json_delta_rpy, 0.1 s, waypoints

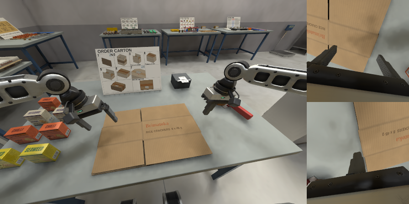R 414 -305 92, 0 18 -98, -2 98 18, 0. L 406 165 104, 0 -27 -96, -2 96 -27, 110. Base. Head -8 42. Camera 123 -12 451, 74 -10 -67, -14 -99 0

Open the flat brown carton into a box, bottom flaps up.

{"right": {"position": {"x": 1.9, "y": 0.4, "z": 0.5}, "rotation": {"roll": -0.2, "pitch": -0.4, "yaw": 0.2}}, "left": {"position": {"x": 0.1, "y": 0.1, "z": 0.2}}, "base": {"forward": -0.2, "left": 0.0, "turn_left": 0.0}, "head": {"pan": 0.7, "tilt": -0.1}}
